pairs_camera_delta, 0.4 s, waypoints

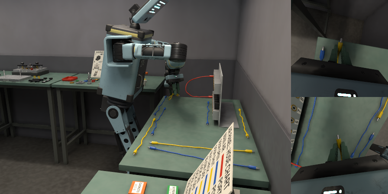R 208 -27 1778, 14 99 -6, -92 11 -37, 13. L 219 -27 2180, 14 72 68, 96 6 -26, 12. Base. Camera 577, -1 -97 -26

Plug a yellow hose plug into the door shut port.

R: position x=+34 y=-47 z=+6 rotation rx=-0.2 ry=-14.7 rz=-3.9 grip=-13 | L: position x=+65 y=-78 z=-36 rotation rx=-0.9 ry=+24.5 rz=+5.0 grip=-12 | base forward=+0 left=+0 turn_left=+0.0
